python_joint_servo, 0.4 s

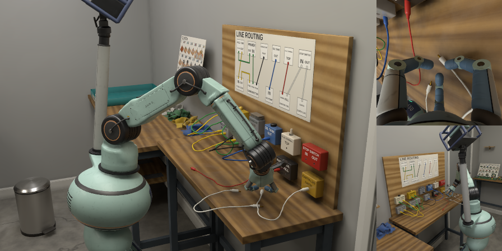R joints 49 46 87 50 67 44, 441 -299 37, 36 55 -76, -42 -63 -65, 25, tips 0 -21 133, 18 10 132, -17 10 132. Torso joints 280. Base. Camera -290 -1508 714, 33 90 -29, 94 -35 -2
arm.servo_j([0.862, 0.794, 1.514, 0.864, 1.175, 0.761])
arm.gripper.move(0.025)
arm.move_thumb(0.000, -0.021, 0.133)
arm.move_index(0.018, 0.010, 0.132)
arm.move_middle(-0.017, 0.010, 0.132)
torso.move(0.280)
base.move(0.000, 0.000, 0.000)

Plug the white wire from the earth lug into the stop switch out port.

arm.servo_j([0.835, 0.828, 1.527, 0.902, 1.120, 0.744])
arm.move_thumb(0.000, -0.020, 0.132)
arm.move_middle(-0.017, 0.011, 0.132)
